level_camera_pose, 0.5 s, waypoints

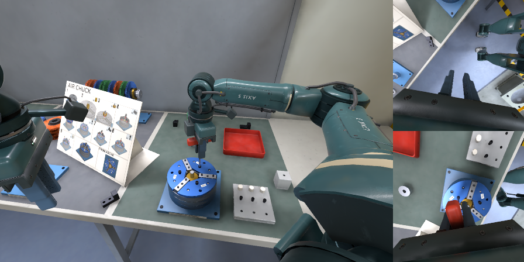R 11 371 425, -1 100 -1, 32 -1 -95, 17. L -248 258 188, 0 100 0, 37 0 -93, 22. Base. Head -37 34. Camera 517, 0 57 82, 100 0 0
R503593356499600499532499405017 L438565297500600500537500407022 B500500500 E500500

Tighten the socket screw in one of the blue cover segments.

R503591356500600498583499444000
